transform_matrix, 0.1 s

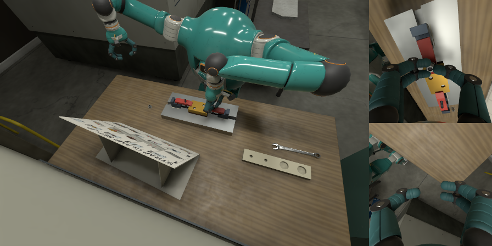R 338 -368 164, 0 0 -100, 77 -64 0, 36, tips 0 -27 129, 12 26 131, -12 25 131. L 373 134 79, -5 -1 -100, 99 -14 -5, 2, tips 0 13 129, 12 -7 131, -12 -6 131. Base. Camera 793 299 660, -42 -34 -84, -51 86 -9
right matrix: 0.644 0.765 -0.004 0.338 0.765 -0.644 0.000 -0.368 -0.002 -0.003 -1.000 0.164; gripper: 0.036; thumb: 0.000 -0.027 0.129; index: 0.012 0.026 0.131; middle: -0.012 0.025 0.131
left matrix: 0.135 0.989 -0.055 0.373 0.991 -0.135 -0.011 0.134 -0.018 -0.053 -0.998 0.079; gripper: 0.002; thumb: 0.000 0.013 0.129; index: 0.012 -0.007 0.131; middle: -0.012 -0.006 0.131
base: 0.000 0.000 0.000

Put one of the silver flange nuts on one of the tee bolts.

right matrix: 0.644 0.765 -0.004 0.339 0.765 -0.644 0.001 -0.368 -0.002 -0.004 -1.000 0.164; thumb: 0.000 -0.028 0.130; index: 0.012 0.026 0.130; middle: -0.012 0.026 0.131
left matrix: 0.577 0.816 -0.044 0.372 0.817 -0.577 0.015 0.133 -0.013 -0.044 -0.999 0.079; gripper: 0.000; thumb: 0.000 0.007 0.126; index: 0.012 -0.002 0.128; middle: -0.012 -0.002 0.129
